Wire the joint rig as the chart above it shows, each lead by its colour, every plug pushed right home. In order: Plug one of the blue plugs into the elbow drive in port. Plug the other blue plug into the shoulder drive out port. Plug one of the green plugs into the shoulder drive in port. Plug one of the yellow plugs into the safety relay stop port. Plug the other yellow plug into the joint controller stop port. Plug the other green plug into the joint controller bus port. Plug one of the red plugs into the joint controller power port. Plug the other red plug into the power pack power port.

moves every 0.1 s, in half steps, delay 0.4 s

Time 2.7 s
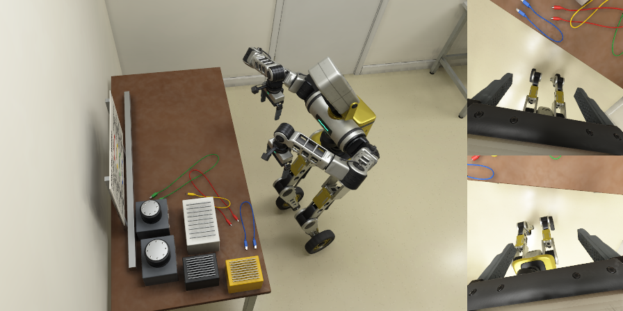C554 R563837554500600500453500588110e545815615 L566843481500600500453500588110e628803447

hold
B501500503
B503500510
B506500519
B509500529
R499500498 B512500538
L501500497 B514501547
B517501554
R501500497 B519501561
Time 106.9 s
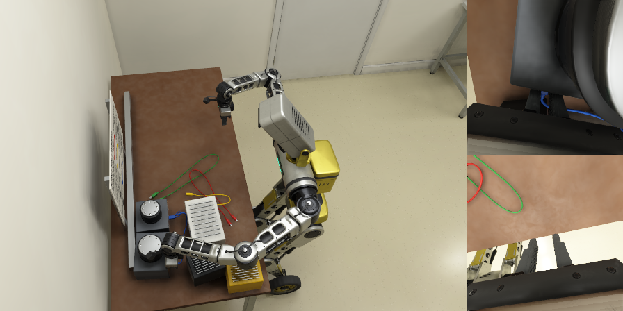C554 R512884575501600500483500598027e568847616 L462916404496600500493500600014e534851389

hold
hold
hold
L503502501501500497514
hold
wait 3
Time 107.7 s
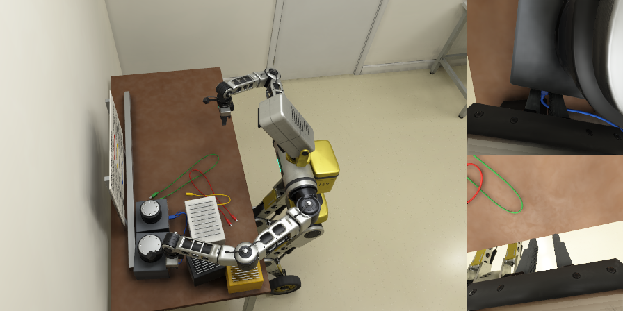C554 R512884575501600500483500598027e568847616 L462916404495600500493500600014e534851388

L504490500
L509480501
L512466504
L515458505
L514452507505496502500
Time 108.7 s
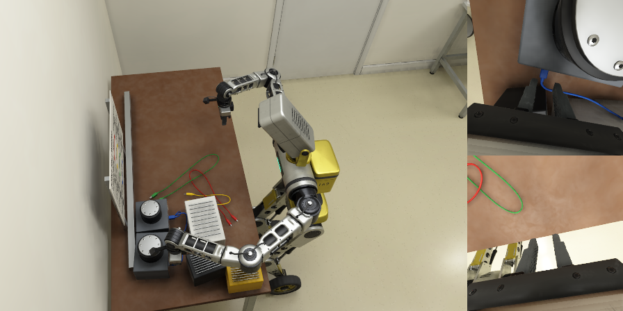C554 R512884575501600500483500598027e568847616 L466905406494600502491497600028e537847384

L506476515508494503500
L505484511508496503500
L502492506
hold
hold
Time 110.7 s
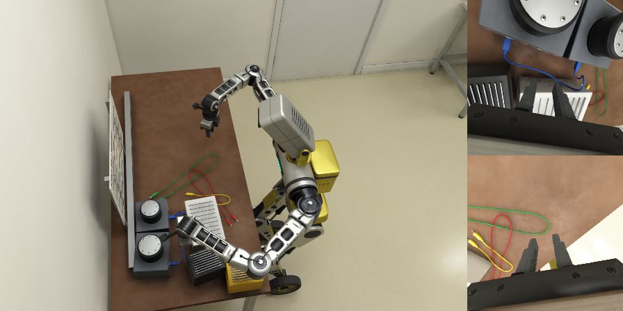C554 R495886556500600500542500591027e545836609 L471888425483595528482469594028e544845377

R468510464498536501500 L503490527508500503500
R468510464500534500500 L504490526508500503500
R469512463500534500500 L504490524509500501500
R468512464501534502500 L504490526509500501500
R468512466501534502500 L504488526508500503500
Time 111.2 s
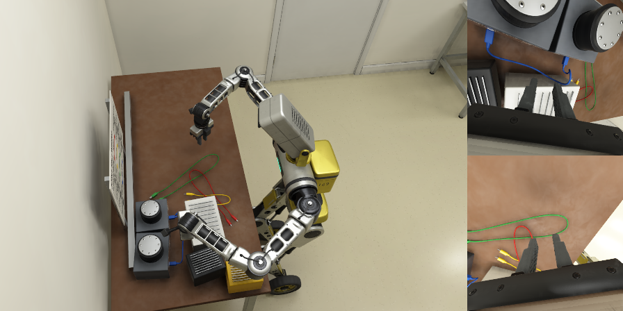C554 R486888546500600500569500572027e533831601 L471885432481592535483462591028e544845377

R466512466498534501500 L504488526508500503500
R466512466498534501503e470494465 L504490526508500503500
R468514466498534501500 L503490527510498502500
R468516466496534502494 L502488525509498501500
R469516467494534502500 L502488525507500501500
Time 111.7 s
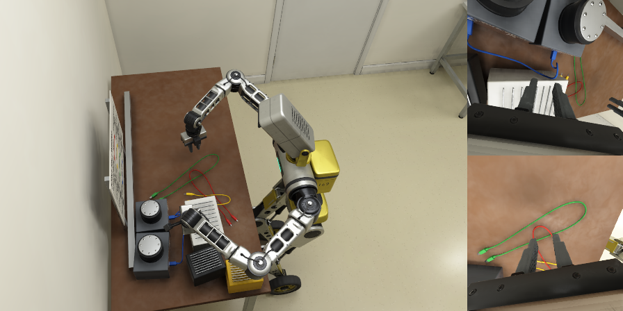C554 R477892536500600500589500546027e523830592 L473882439479588542484455588028e544846377

R470516469494532502500 L502490525508500503500
R469518467494532502500 L504490526508500503500
R466520466494534502500 L504490526508500503500
R466520466494534502500 L503490527507500501500
R467520468494534502500 L503490527509500501500
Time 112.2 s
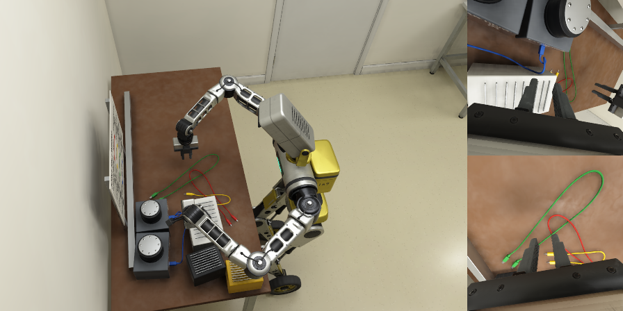C554 R468896526499600497599501514024e516830583 L473879446477585548484448584028e543846378

R467522468494534502503 L504488526510500502500
R468526470494534502497 L504488524508500503500
R467526468494534502500 L502488525508500503500e498494501
R465526469494534502496e483510459 L503490527507500501500
R465524469494534502506 L504490526507498501500
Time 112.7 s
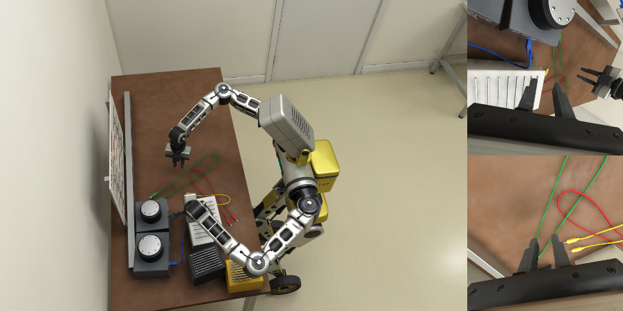C554 R459901517496600493598502482024e510833574 L474877454475580554485441580028e542847378

R466524471494534502500 L504488526508500503500
R469530472496534502500 L504490524510500502500
R469528472494532502500 L504490524510500502500
R472526475494530502500 L504490524507500501500
R476522480496526502503 L502490521505500502500
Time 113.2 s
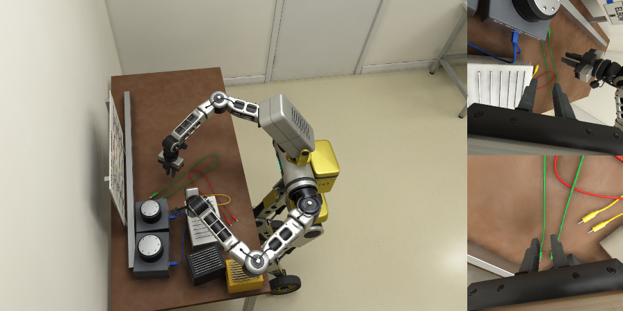C554 R450908509492599490587502451020e506837564 L475874461473576560486436575028e542846379

R481518486498520501500 L502494514505500502500
R487512490498514501496 L501496508
R494506496
hold
R500500500 L500500500
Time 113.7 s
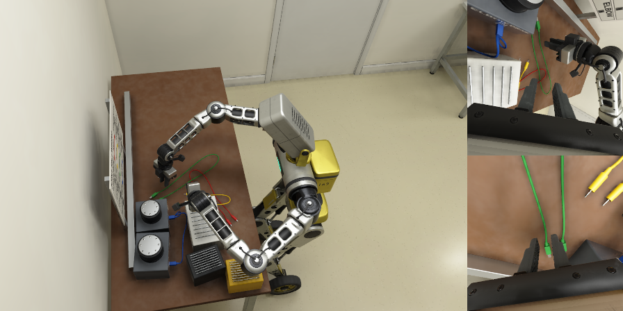C554 R442915502488599489570500429023e503842553 L476871467471571565488430571028e541847380

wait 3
R499502498500502500500
R498506496500504500500
R498510494500506500500
R496510495502506499500
R496510495502506499500
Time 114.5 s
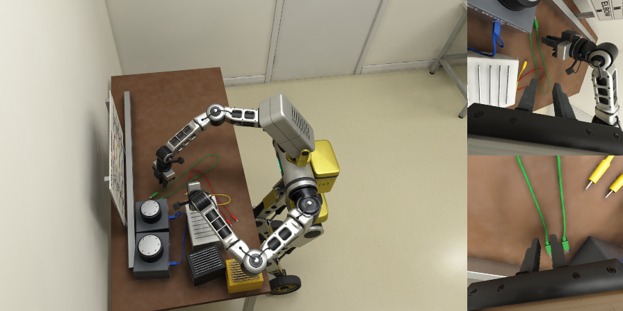C554 R441917501488599488567500426018e503844551 L476870468471570565488430570028e540847380

R498510494500508500500
R497510497500508500500
R497510497502506499500
R496510495501506497500
R497510497501508497500
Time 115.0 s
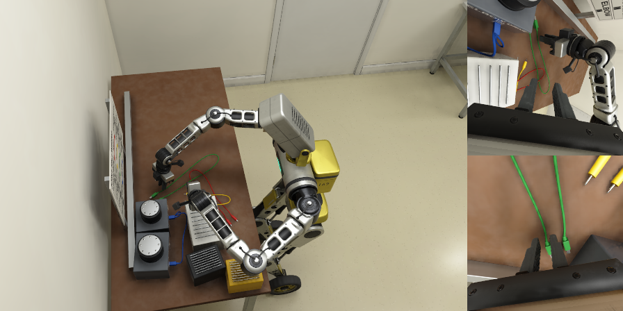C554 R440919500487599490563500423018e503845548 L476870468471570565488430570028e540847380

R499510498500508500500
R499510498500506500500
R497512499502504499500
R497512497502504499500
R497512499500504500500
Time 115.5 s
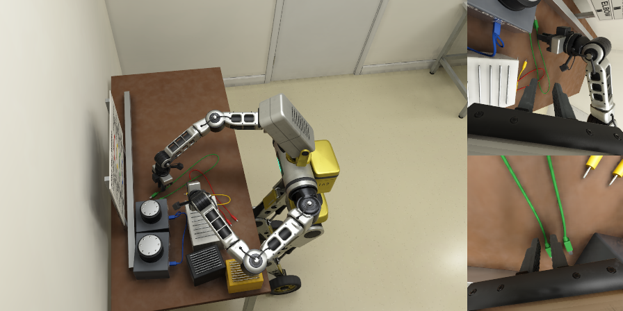C554 R440922499488599491558500418018e502848544 L476870468471570565488430570028e540847380

R498512501500504500500
R499512498
R499510498
R497508499
R498508501
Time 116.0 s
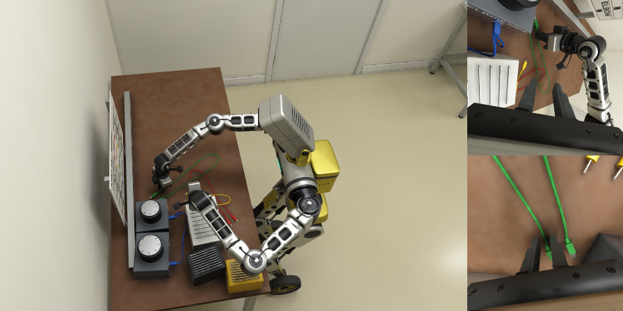C554 R439925499488599493554500416018e503850542 L476870468471570565488430570028e540847380

hold
R500502500
hold
hold
R500500500500500500482
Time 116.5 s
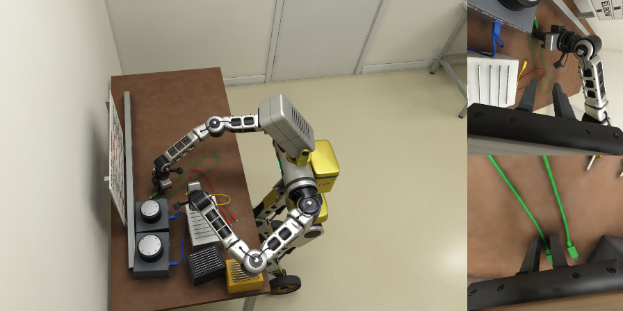C554 R439927498488599493553500415018e503852540 L476870468471570565488430570028e540847380

hold
hold
hold
hold
hold
R503486501
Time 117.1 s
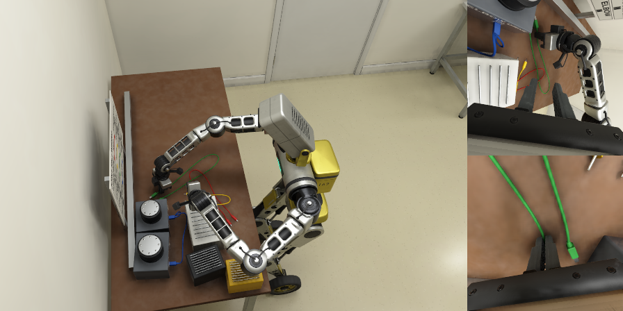C554 R439928498488599493553500415004e503852540 L476870468471570565488430570028e540847380

R506470504497502499500
R512454508497502497500
R516446506496502495500
R519444505496506495500
R522446502492508492500
R528446499487512490500
R534448494482516488500
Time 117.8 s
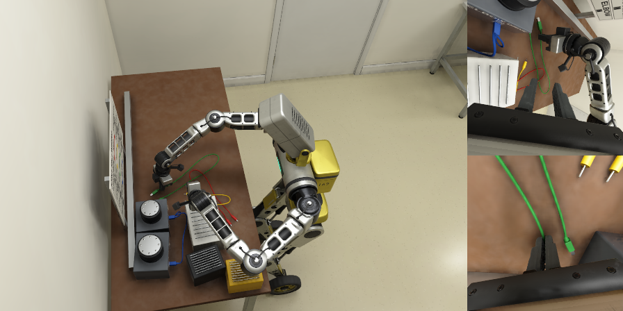C554 R441920500489599491552498415004e502848545 L476870468471570565488430570028e540847380

R541450489481516486500
R544452486480516484500
R543454484480518484500
R545460483481518486500e514482538
R542468482479516487500
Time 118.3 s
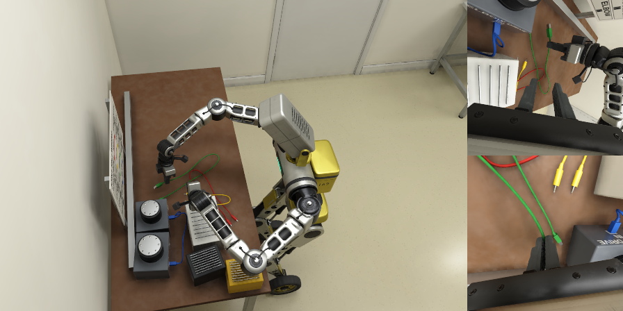C554 R448906499496598481542484410004e504839555 L476870468471570565488430570028e540847380

R542474480478516488500
R541478479478518490500
R538482478479518491500
R539484475477516492500
R541486474477516492500
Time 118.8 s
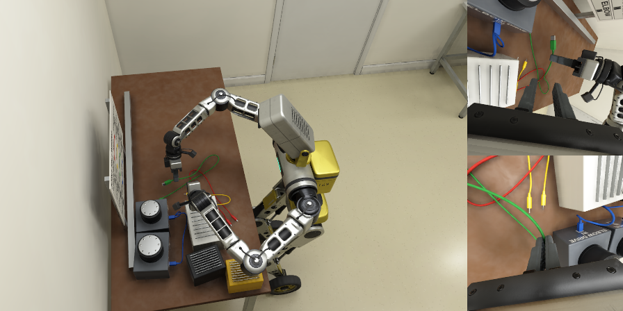C554 R460895494504593463524463410004e507835566 L476870468471570565488430570028e540848380

R540486472477518492500
R540486470479518491500
R536490472482516492500
R531492476482514494500
R525496481485510495500
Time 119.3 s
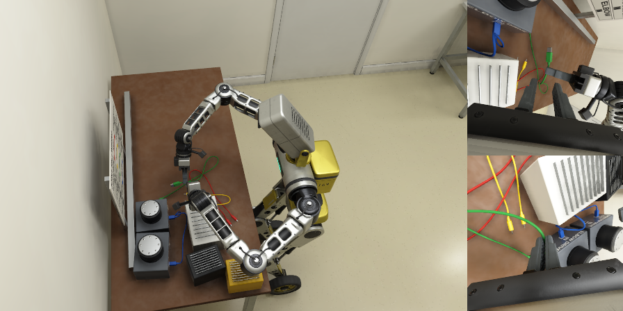C554 R471890488502583444505444417004e511836576 L476870468471570565488430570028e540848380

R516498487490506498500
R510498492
R504500498
hold
hold
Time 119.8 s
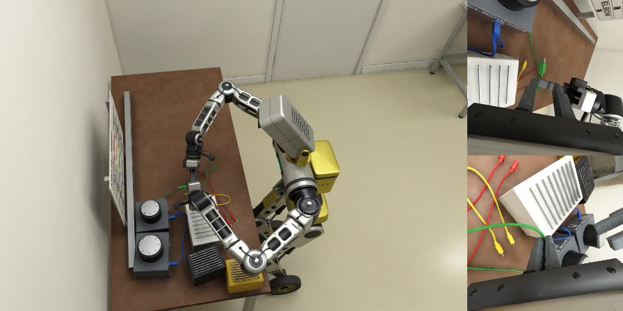C554 R480888481499573431491432428004e514838582 L476870468471570565488430570028e540848380

hold
R500496500 L499504503506498500500
R501494502498502501500 L497508508513498501500
R501490502497502503500 L496512510518500501500
R499488503498500505500 L495512515522500502500
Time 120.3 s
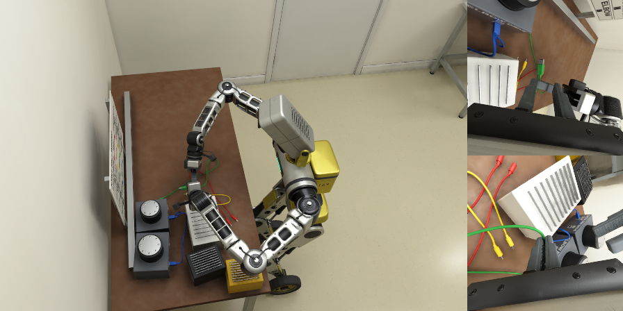C554 R481888481499572431491431428004e514838582 L476870468471570565488430570028e540848380

R499486503498500505500 L494514516524498501500
R499486503498500505500 L495514515526498500500
R499484503498502505500 L495514513526500500500
R499486503497502503500 L493514514524500501500
R500488504497500503500 L493514514522498502500
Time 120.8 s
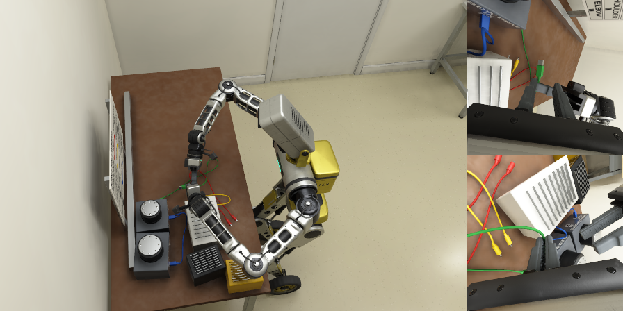C554 R480885481496571430493430429004e515837583 L475873471470559575487420558028e542853380

R499490503497500503500 L494512511520498502500
R501492502497500503500 L497508508515500500500
L498504505511500500500
R500498500
L498500501
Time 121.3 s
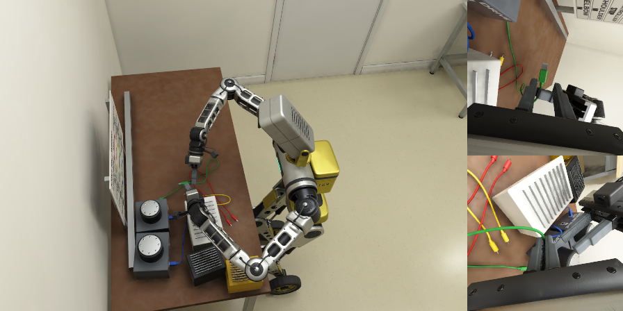C554 R480882482493569428495428431004e517836586 L474877474469541586487409539028e544864380

hold
hold
L498502505
L496504510502500499500
L494506518
L493508520503500501503
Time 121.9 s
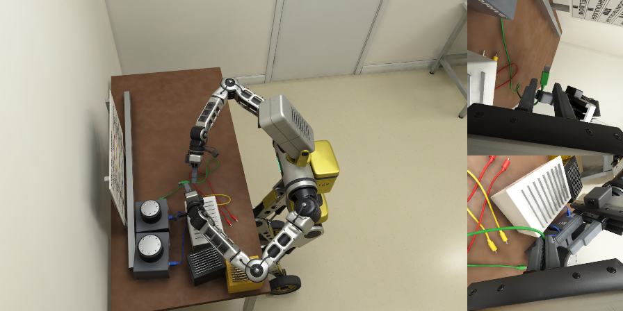C554 R480881482492568427496427432004e517836586 L473878475469535588488406532028e545869381

L493508520503500501500
L493508520503500501496
L493508520503500501500
L494508518
L496506512
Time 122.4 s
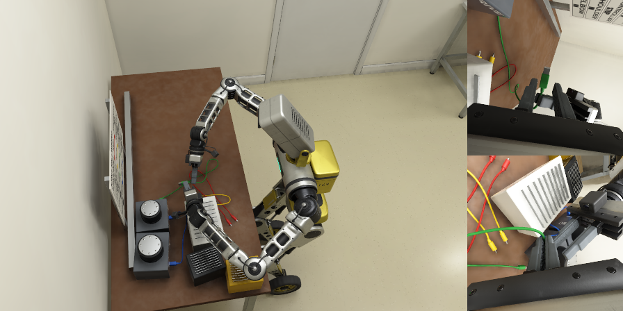C554 R480881482492568427496427432004e517836586 L472879479469534589488406531030e544870384

L497504508502500499500
hold
hold
L500500500
hold
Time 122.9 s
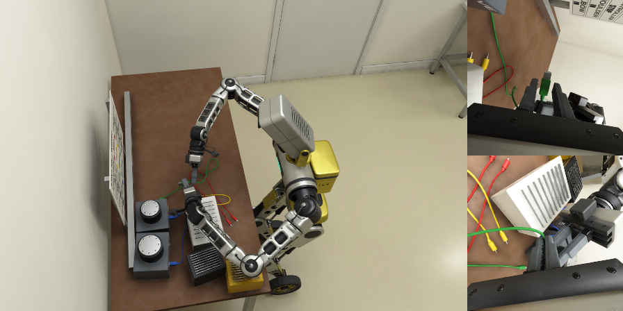C554 R480881482492568427496427432004e517836586 L470881483469532589488405530026e541872387

L500500500500500500474
hold
hold
hold
hold
hold
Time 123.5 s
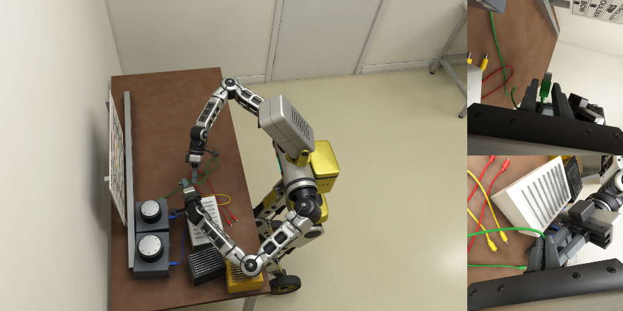C554 R480881482492568427496427432004e517836586 L470881484469531590488405529014e541873388

R500500500501500502516
hold
hold
hold
hold
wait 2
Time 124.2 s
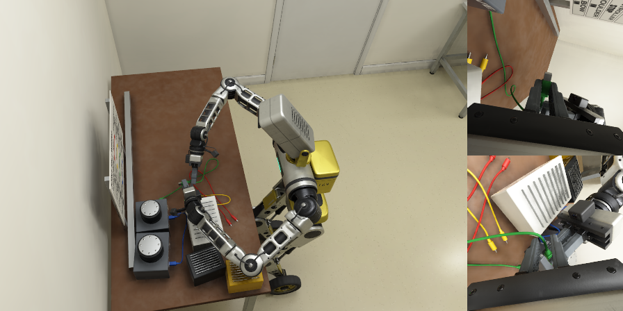C554 R480881482491568428496427432020e517836586 L470881484469531590488405529014e541873388

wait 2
R501492508500500500504
R505482517500500500503
R506472526
R504466531500500500504
R501468534502500499500
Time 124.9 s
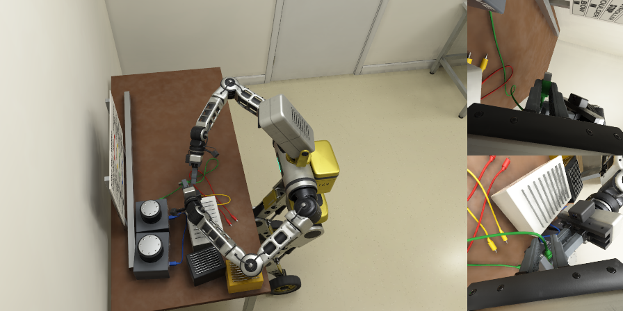C554 R480881482491568428496427432020e517836586 L470881484469531590488405529014e541873388

R499474535504498498500 L499500498498500501500
R497482534513494501500e509480505 L501498493494502500500
R495486535522488502500 L504494483487502499500
R493488531525486503500 L505492470477502497500
R490490532527488502506 L503492460471504497500
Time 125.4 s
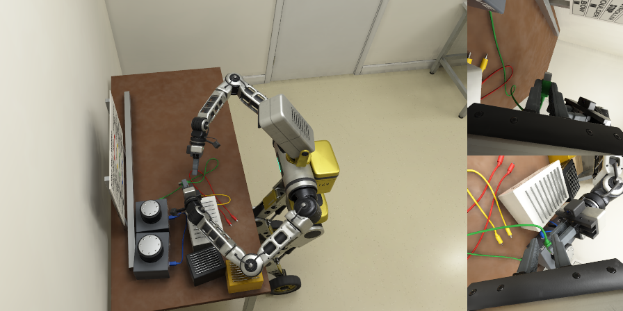C554 R481873490492569428496428431024e522835592 L470881484469531590488405529014e541873388

R488492533527488502500 L501494456469504498500
R487492531527488502497 L502496454470504495500
R482492529528486504500 L502498452468504496500e496452491
R479492528528486504500 L500498454469504498500
R477492527525488503500 L500500454469504498500
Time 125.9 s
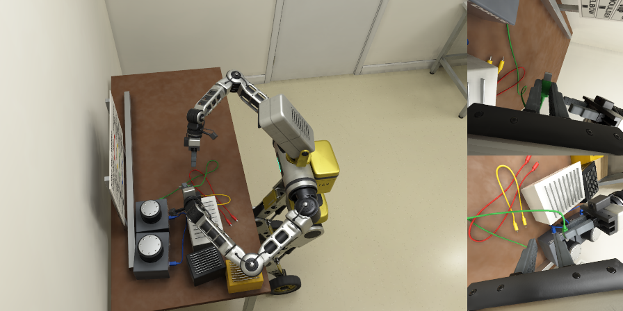C554 R479869500497582444505444418030e522829590 L471880477471548583488412547014e540865385

R473494529525488503500 L499504451468504496500
R470494528527488502500 L498502449468504496500
R468494526527488502500 L496504450469504498500
R464496524527488502505 L496506450469504498500
R462498522526488504503 L496510448469504498500
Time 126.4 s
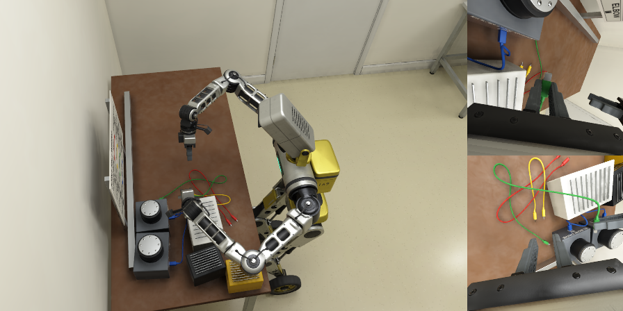C554 R474867508500594465517466408027e519823584 L471879464476571566488430570014e539853382

R464498517523488503500 L495514446470504500500
R468496516520490502500 L493518447470504500500
R472498512516492502500 L491520447469502498500
R480500508512494502500 L491522447469502498500
L490522446469504498500
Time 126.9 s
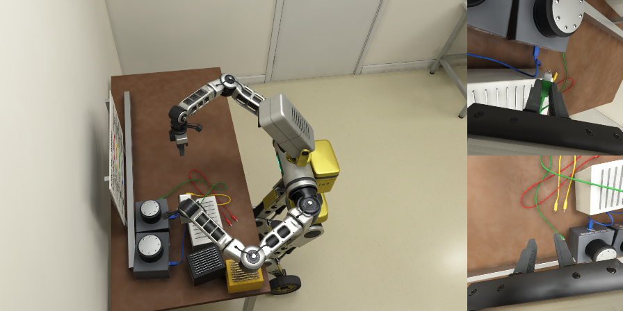C554 R464866515501599489529489405030e514819574 L470881449480588543489454588014e538845383

L490524446469504498500
R500500500 L490524450471502499500
L490522456476502499500
L492518464480502500500
L494512476487502501500
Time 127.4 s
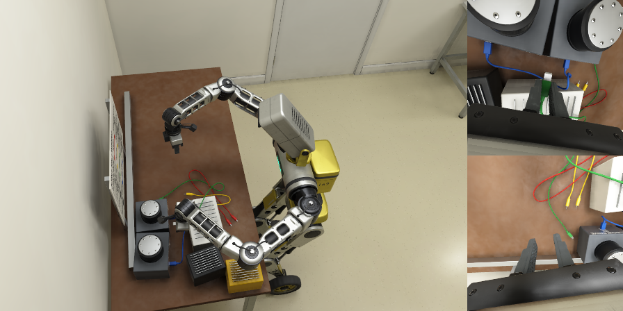C554 R459865517500600500534500406030e511817566 L467887434482597517492482598014e537842384

L497506488494500500500
hold
hold
L501508502
L500516500
